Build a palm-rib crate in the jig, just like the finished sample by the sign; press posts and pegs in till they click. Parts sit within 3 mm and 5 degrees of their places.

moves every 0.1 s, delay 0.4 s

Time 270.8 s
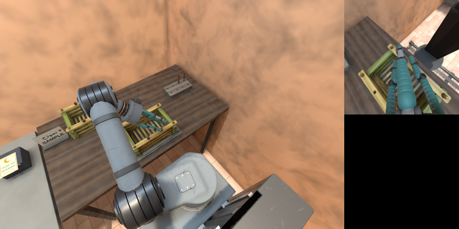C554 R487672364576565505538461416045e449583324

R512504558501485500500
R512504557501484500500
R512505557501484500500
R511504558501484501500
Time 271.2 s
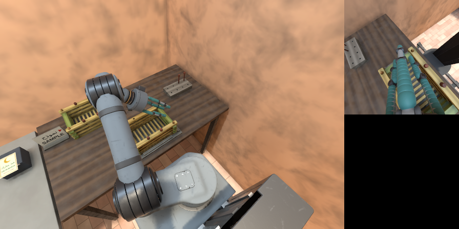C554 R491669385574565518553461425045e453581330

R511504557501484501500
R512504557501484501500
R511505557500484500500
R511504557500485500500
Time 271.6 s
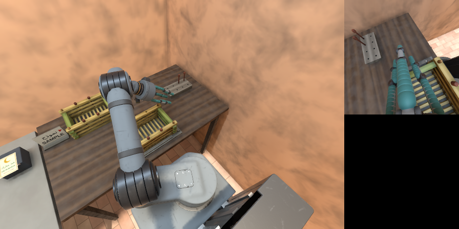C554 R497671410568565534568461438045e458585339

R511505558501484501500
R511504557501484501500
R510504555501484501500
R509504552501485501500
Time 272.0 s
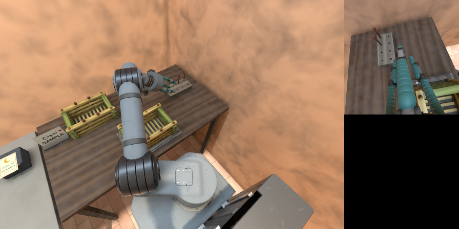C554 R501673434559565547580461454045e465590350

R508503541501488501500
R505502527501492501500
R501500513
R498500504501498501500
